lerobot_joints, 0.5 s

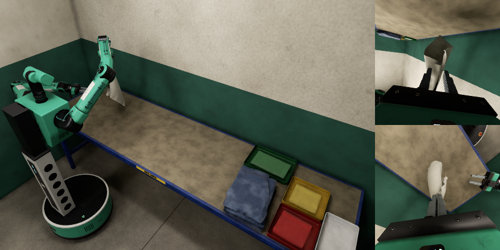R joints 130 12 -103 64 127 -95 -2, 633 -14 536, 8 11 -99, -81 58 0, 2. L joints 45 76 -55 136 55 -14 23, 507 174 288, 61 -77 -21, 79 62 0, 30. Torso joints 642. Base. Camera -587 -1639 1470, 64 44 -63, 57 -82 0
{"right_j1.pos": 129.5, "right_j2.pos": 11.6, "right_j3.pos": -103.4, "right_j4.pos": 64.0, "right_j5.pos": 126.9, "right_j6.pos": -94.8, "right_j7.pos": -2.4, "right_grip.pos": 2, "left_j1.pos": 45.4, "left_j2.pos": 75.5, "left_j3.pos": -54.8, "left_j4.pos": 136.2, "left_j5.pos": 54.8, "left_j6.pos": -14.5, "left_j7.pos": 22.5, "left_grip.pos": 27, "t1.pos": 641.5, "forward.pos": 0.0, "left.pos": 0.0, "turn_left.pos": 0.0}

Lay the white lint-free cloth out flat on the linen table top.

{"right_j1.pos": 130.8, "right_j2.pos": 12.2, "right_j3.pos": -104.7, "right_j4.pos": 65.8, "right_j5.pos": 126.9, "right_j6.pos": -94.1, "right_j7.pos": 9.1, "right_grip.pos": 0, "left_j1.pos": 41.5, "left_j2.pos": 69.6, "left_j3.pos": -49.1, "left_j4.pos": 136.9, "left_j5.pos": 45.0, "left_j6.pos": -22.1, "left_j7.pos": 31.1, "left_grip.pos": 27, "t1.pos": 641.5, "forward.pos": 0.0, "left.pos": 0.0, "turn_left.pos": 0.0}
